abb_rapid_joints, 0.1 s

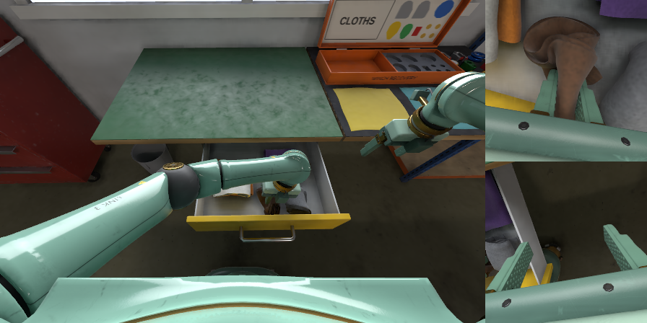R joints 63 75 -57 112 106 -99 64, 465 -401 872, 14 0 -99, 0 -100 0, 90. L joints 63 -15 -89 59 90 -109 112, 389 -103 682, -9 15 -99, 1 -99 -15, 21. Torso joints 259. Base. Head 0 57. Camera 169 0 1280, 54 0 -84, 0 -100 0
T_ROB_R: MoveAbsJ [63.0,75.2,-57.0,111.5,106.2,-99.3,64.3], vmax, fine, tool0;
T_ROB_R: g_MoveTo 90.3;
T_ROB_L: MoveAbsJ [62.5,-14.7,-89.5,58.9,90.2,-108.8,112.2], vmax, fine, tool0;
T_ROB_L: g_MoveTo 20.7;
Set_torso [259.0];
Set_base [0.0,0.0,0.0];
Set_head [0.0,57.2];

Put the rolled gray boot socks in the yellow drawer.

T_ROB_R: MoveAbsJ [63.0,75.1,-57.0,111.5,106.2,-99.4,64.3], vmax, fine, tool0;
T_ROB_L: MoveAbsJ [61.9,-15.9,-88.8,56.7,88.4,-105.8,109.5], vmax, fine, tool0;
T_ROB_L: g_MoveTo 16.0;
Set_base [-0.2,-0.2,0.0];
Set_head [0.2,57.1];
